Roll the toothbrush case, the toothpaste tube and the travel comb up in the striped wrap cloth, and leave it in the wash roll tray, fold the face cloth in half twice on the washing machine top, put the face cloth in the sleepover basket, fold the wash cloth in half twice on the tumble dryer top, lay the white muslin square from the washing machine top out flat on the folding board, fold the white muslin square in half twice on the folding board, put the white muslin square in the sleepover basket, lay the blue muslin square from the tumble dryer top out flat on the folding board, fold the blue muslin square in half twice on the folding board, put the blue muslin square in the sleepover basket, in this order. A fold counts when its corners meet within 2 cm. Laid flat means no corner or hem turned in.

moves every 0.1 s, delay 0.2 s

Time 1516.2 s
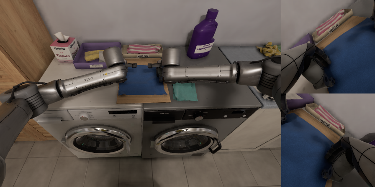C549 R527631395500600500501500600032t515526634i524574635m506574635r489569632e602564322 L476631397500600501500501400042t514478634i525421635m507420635r489420632e404588317 E500549

R501504498t500504500i500498500m500499500r500501500 L499503499t502480496i499510498m500506499
R501504499501500500500t501510499i500495499m500497500r500498500 Lt501480496i499508499r500502500
R500503500502500500500t501516497i499491498m500495499 Lt501486497i500507499m500505500r500503500
Rt501518496i499491498m500495499r500498500 L500502499501500500500t499493498i500506499m500505500r500504500
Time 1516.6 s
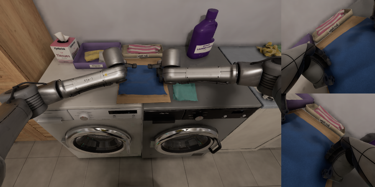C548 R527631395500600501501499600031t515527633i524574635m506574635r489572632e602565322 L476631397500600501499501400027t515469633i524427634m507424634r489426632e404588317 E500549

R500503499502500499500t501513497i500493499m500495499r500497500 L500503498t499497500m500505500r500505500
Rt499504499r500496500 L500503498t498501501i500502500r500505500
R500502498501500500500t498497501i500500501m500498501r500496500 Lt498505502i500499501m500501501r500504500
Rt498494502i500501501r500496500 Lt498506502r500503500
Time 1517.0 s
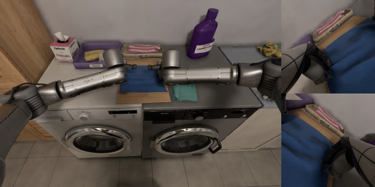C549 R527632395500600504500496600006t518544630i524564633m506568633r489569632e603565321 L476632397500600503499503400006t518455630i524435633m506431633r489430632e404589316 E500549

Rt498494502i500502501 Lt498506502i501497501r500502500
Rt498494502m500500501r500498500 Lt498506502i501497501m500499501
Rt498494502i501503501 Lt498507502r500501500
Rt498493502 Li500497501
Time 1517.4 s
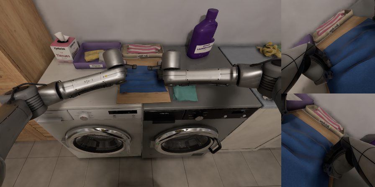C549 R527632395500600505500495600007t517542631i524563634m506566634r489564632e603566321 L476632397500600503499503400009t517459631i524435633m506432634r489434632e404589316 E500549

Lt498508502m500499501
R501503498500500500500i500502501m500501501 L500504499500500500500i500497501
R501503498501500500500t499493503i500503501r500505500 L500504499501500500500i501495502m500498502r500496500
Rt499495502i500502501r500503500 L499503498t499506502i501499501m500500501
R500504499501500500500t499500501i500498500m500499500r500499500 L499504498501500500500t499501501i500499500r500500499
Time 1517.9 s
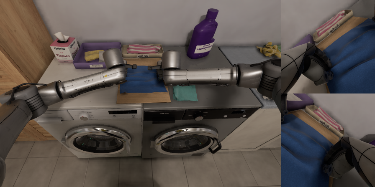C549 R527631395500600505500495600011t517539632i525566635m506566635r489563632e603566321 L476632397500600503499503400012t517461632i524433634m506432634r489435632e404589317 E500549

R500505499501500500500t500506498i499494498m500496499r500496500 L499504499501500500500t500493499i499504499m500502500r500503500
R500504499502500500500t501513496i499490497m500494498r500496500 L500504499501500500500t501486496i499508498m500504499
Rt501513495i499492497 L500504499t501486495i499508498m500504498
Rt500509497m500497499r500498500 Lt500490496i500506498m500504499r500502500
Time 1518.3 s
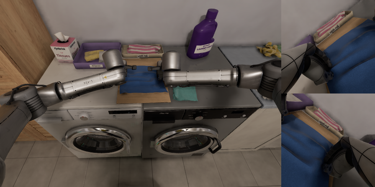C548 R527632395500600507500493600004t518543632i524563634m506564634r489563632e603566321 L476632397500600505499505400010t517460632i524434634m506433635r489434631e403590316 E500549

R501502498t499506498i500496499m500498500 Lt500493498r500502500
R501503498t499506498 Lt500493498
Rt499506498m500497500r500499500 Lt500493498i499505499m500503500r500501500
Rt500507497i499495498r500498500 L500503499t500492497r500502500
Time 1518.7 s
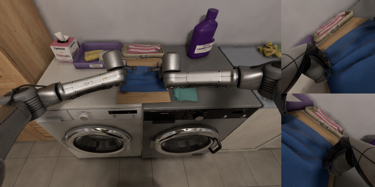C549 R528632395500600508500492600000t519549630i524559633m506562633r489561632e604567320 L476632397500600506499506400000t518453630i524438633m506436634r489437632e403590316 E500549

Rt500507497i499494498m500497499 L500504499t500492497i499506498m500504499
Rt500508497 Lt500491497i499507498
R500504499t500507497 Lt500491497
Rt500508497m500496499 Lt500491496
Rt500508497 Lt500491496m500504499r500501500
Rt500508497 Lt500491496
Rt500508497r500499500 Lt500491497
Rt500508497i499494498 Lt500490496
Rt500508497 Lt500490496
R500501499498500500500t500508497 L500501499t500490496i499508498r500501500
R500496499497500500500t500508497 L499496499498500500500t500490496
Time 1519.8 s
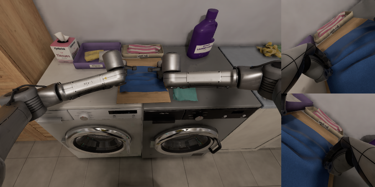C548 R528632395500600509500491600000t519549631i524559634m506561634r489558632e604567320 L476632397500600506499506400000t518453631i524438634m507438634r489440631e403590316 E500549

R501491500497500500500t500508497i499493498 L499491499t500490496m499504499
R501487500497500499500t500508497m500496499 L499486498498499501500t500489496
R500485499497500499500t500509496r500499500 L500484498t500489496
R500485499498500500500t500509496i499493497m500496499 L500485498498500500500t500489496m500504499r500501500
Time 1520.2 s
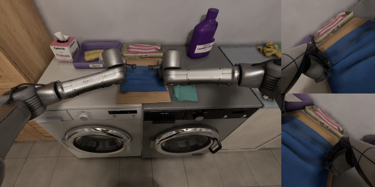C549 R528630395500600505500495600000t519549631i524559634m506560634r489558632e604565320 L476630396500600504499504400000t518453631i524438635m506438634r489441631e403589315 E500549

R501487499t500510496 L500487498t500489496i499509497
R501487500499500500500t500510496 L500487499499500500500t500488496
R500487500t500510496 L500487499499500500500t501488495m500505498r500501500
R500487499499500500500t500510496m500496498r500499500 L499486499499500500500t501488495
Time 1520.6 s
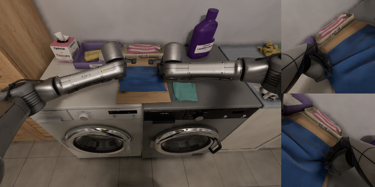C549 R528624395500600502500498600000t519549631i525558634m507560634r489557632e604561321 L476624396500600502500502400000t518453632i524438635m506439635r489441631e403586317 E500549

R500487499498500500500t500510496 L499487499498500500500t501488495i499510496r500501500
R500486499t500510496e496489504 L499487499t501488495
R500489500t500510496i498492497 L499490499t501488495
R500495499t500510496 L500494499t501488495
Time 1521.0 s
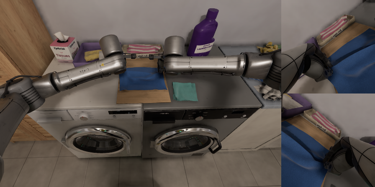C549 R528619395500600500500500600000t519549631i525558634m507560634r489556632e604558321 L475619396500600500500500400000t518453632i524438635m506439635r489442631e403583318 E500549

Rt500510496 L500498499t501488495
Rt500510496 Lt501488495
Rt500510496 Lt501488495
Rt500510496 Lt501488495
Rt500510496 Lt501488495
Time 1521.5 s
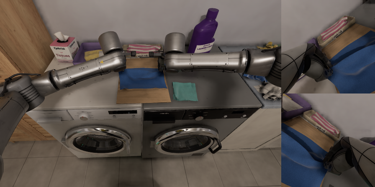C549 R528617395500600500500500600000t519549631i524559634m507560634r489556632e604555321 L475617396500600499500499400000t518453632i524438635m507439635r489443631e403581319 E500549

Rt500510496m499495498 Lt501488495
Rt500510496 Lt501488495
Rt500510496 Lt501488495
Rt500510496 Lt501488495
Rt500510496 Lt501488495
Rt500510496 Lt501488495
R499498499t500510496 L500498499t501488495
R500491499t500510496 L500491498t501488495
R500482499t500510495 L500482498t501488495e500489504
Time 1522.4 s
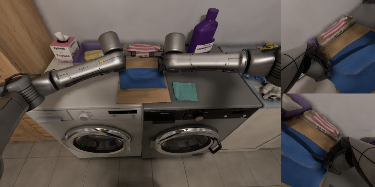C549 R528617395500600500500500600000t519549631i524559634m506559634r489556632e604555321 L475617396500600499500499400000t518453632i524438635m507439635r489443631e403581319 E500549

R500477498t500510495 L500477497t501488495e500486505
R500477498t500510496 L500477497t501488495
R501477498t500510496 L500477498t501488495
R501477498t500510496 L499477498t501488495
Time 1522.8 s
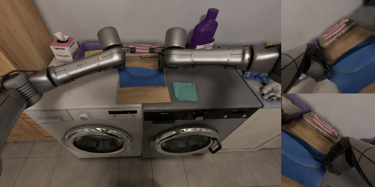C549 R528612395500600500500500600000t519549631i524558634m506559634r489556632e604552321 L475611395500600500500500400000t518453632i524438635m507439635r489443631e402578320 E500549

R501477498t500510496 L500476498t501488495
R500478498t500510496 L500478497t501488495
R500485498t500510496 L500485498t501488495
R500494499t500511496 Lt501488495
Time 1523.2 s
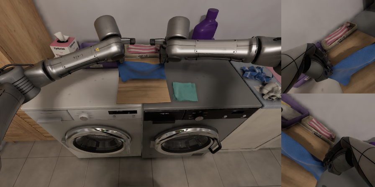C549 R528602395500600500500500600000t519549631i524558634m506559634r489556632e605547321 L475602395500600500500500400000t518453632i524438635m507439635r489443631e402573322 E500549

Rt500511496 Lt501488495
Rt500510496 Lt501488495
Rt500511495i499491497r500499500 Lt501488495
R500499498t500511495 Lt501488495
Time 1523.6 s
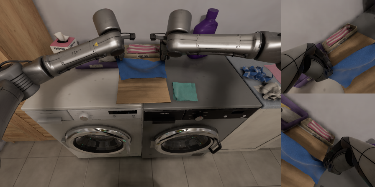C549 R528599395500600500500500600000t519549632i524559634m506559634r489556632e605545321 L475598395500600499500499400000t518453632i524438635m507439635r489443631e402572322 E500549

Rt500511495 Lt501488495
Rt500511495m500495498 Lt501488495
Rt500511495 Lt501488495
Rt500511495 Lt501488495
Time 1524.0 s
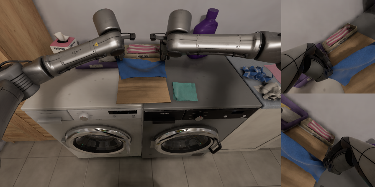C549 R528599394500600500500500600000t519549632i525559635m506559635r489555632e605545321 L475598395500600499500499400000t518453632i524438635m507439635r489443631e402572322 E500549

Rt500511495 Lt501488495
Rt500511495 Lt501488495
Rt500511495 Lt501488495
Rt500511495 Lt501488495
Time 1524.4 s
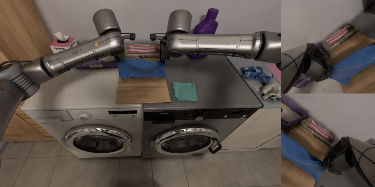C549 R528599394500600500500500600000t519549632i525558635m506559635r489555632e605545321 L475598395500600499500499400000t518453632i524438635m507439635r489443631e402572322 E500549

Rt500511495 Lt501488495
Rt500511495 Lt501488495
Rt500511495 Lt501488495
Rt500511495 Lt501488495
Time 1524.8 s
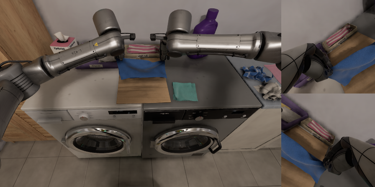C549 R528599394500600500500500600000t519549632i525558635m506559635r489555632e605545321 L475598395500600499500499400000t518453632i524438635m507439635r489443631e402572322 E500549

Rt500511495 Lt501488495
Rt500511495 Lt501488495
Rt500511495 Lt501488495
Rt500511495 Lt501488495
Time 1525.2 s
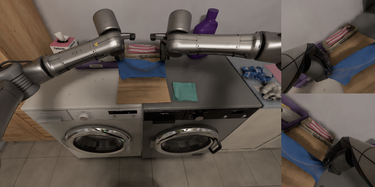C549 R528599394500600500500500600000t519549631i525558635m506559635r489555632e605545321 L475598395500600499500499400000t518453632i524438635m507439635r489443631e402572322 E500549

Rt500511495 Lt501488495
Rt500511495 Lt501488495
Rt500511495 Lt501488495
Rt500511495 Lt501488495
Rt500511495 Lt501488495
Rt500511495 Lt501488495
Rt500511495 Lt501488495
Rt500511495 Lt501488495
Rt500511495 Lt501488495
Rt500511495 Lt501488495
Rt500511495 Lt501488495
R500499496t500511495 L500499496t501488495
R501499487499500500500t500511495 L500499486498500500500t501488495
R502498477497500500500t500511495e506495496 L500499476496500500500t501488495e498501499
R501498471496500500500t500511495e507493496 L500498472496500500500t501488495e493500497
R501498471495500500500t500511495 L500498472496500500500t501488495
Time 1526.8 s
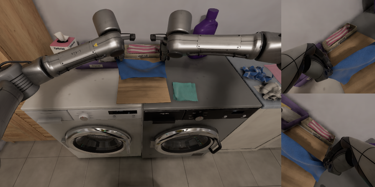C549 R529599392500600499500501600000t519549631i525558635m506559634r489555632e606545320 L475599392500600498500498400000t518453632i524438635m507439635r489443631e402572322 E500549

R501498471495500500500t500511495 L500498472495500500500t501488495
R502498472495500500500t500511495 L500499472495500500500t501488495
R502498472495500500500t500511495 L500499471495500500500t501488495
R501498472495500500500t500511495 L500499471495500500500t501488495
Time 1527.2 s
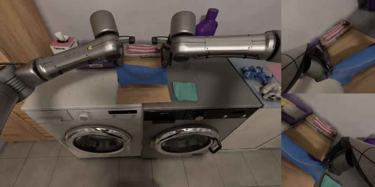C549 R529598381500600493500507600000t519549631i525558635m506559634r489555632e610542318 L475598381500600493500493400000t518453632i524438635m507439635r489443631e399572320 E500549

R501499472495500500500t500511495 L500499471495500500500t501488495e496499498
R501500472496500500500t500511495 L500500471495501500500t501488495e492491498
R501501472496500499500t500511495 L500500472495500500500t501488495e491485499
R501501472495500499500t500511495 L501501472495500500500t501488495e490483499
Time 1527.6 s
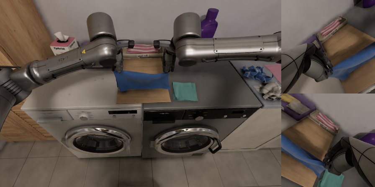C549 R530598369500599487500513599000t519549631i525558635m506559634r489555632e614541316 L475598369501599487500487401000t518453632i524438635m507439635r489443631e396573319 E500549

R501501472495500500500t500511495 L501501472495500500500t501488495e490482499
R501501471495500500500t500511495 L501502471495500500500t501488495e490479499
R501501471495500500500t500511495 L501501471495500500500t501488495e492482499
R501501472495500500500t500511495 L500501471495500500500t501488495e496490499
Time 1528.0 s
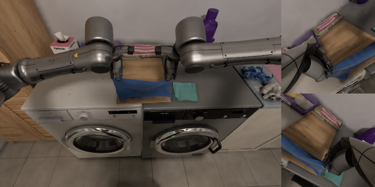C549 R530599357500598481500519598000t519549631i525558635m506559634r489555632e617540314 L476599357501598480500480402000t518453632i524438635m507439635r489443631e392567318 E500549

R501501472495500500500t500511495 L500501472496500500500t501488495
R501501475496500500500t500511495 L500501475496500500500t501488495
R501501484t500511495 L500500485t501488495
Rt500511496 L500500494t501488495
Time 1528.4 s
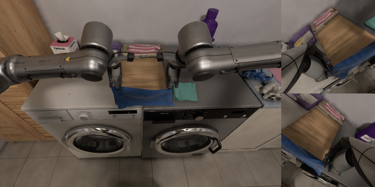C549 R531599345500597475501525597000t519549631i525558635m506559634r489555632e619540312 L476600345501597475500475403000t518452632i524438635m507439635r489443631e389562317 E500549

Rt500511496 Lt501488495
Rt500511496 Lt501488495
Rt500511495 Lt501488495
Rt500511495 Lt501488495
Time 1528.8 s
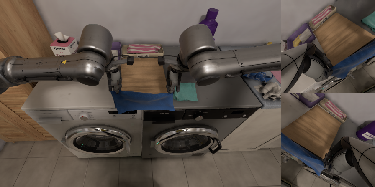C549 R531600341500596473500527596000t519549632i525558635m506559635r489555632e619540311 L476600342501596472500472404000t518452632i524438635m507439635r489443631e388562317 E500549

Rt500511495 Lt501488495
Rt500511495 Lt501488495
Rt500511495 Lt501488495
Rt500511495 Lt501488495
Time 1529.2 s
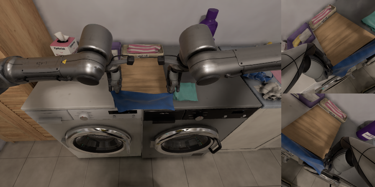C549 R531600341500596473500527596000t519549632i525558635m506559635r489555632e619540312 L476600342501596472500472404000t518452632i524438635m507439635r489443631e389562317 E500549

Rt500511495 Lt501488495
Rt500511495 Lt501488495
Rt500511495 L500499499t501488495
Rt500511495 Lt501488495
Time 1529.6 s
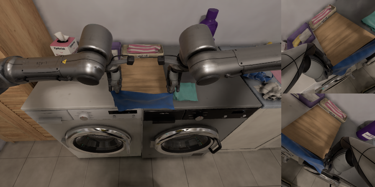C549 R531600341500596473500527596000t519549631i525558635m506559635r489555632e619540311 L476600342501596472500472404000t518452632i524438635m507439635r489443631e389562317 E500549

Rt500511495 Lt501488495
Rt500511495 Lt501488495
Rt500511495 Lt501488495
Rt500511495 Lt501488495
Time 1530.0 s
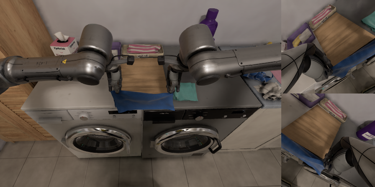C549 R531600341500596473500527596000t519549631i525558635m506559635r489555632e619540311 L476600342501596472500472404000t518452632i524438635m507439635r489443631e389562317 E500549

Rt500511495 Lt501488495
Rt500511495 Lt501488495
Rt500511495 Lt501488495
R500501498499500500500t500511495 L500501498t501488495
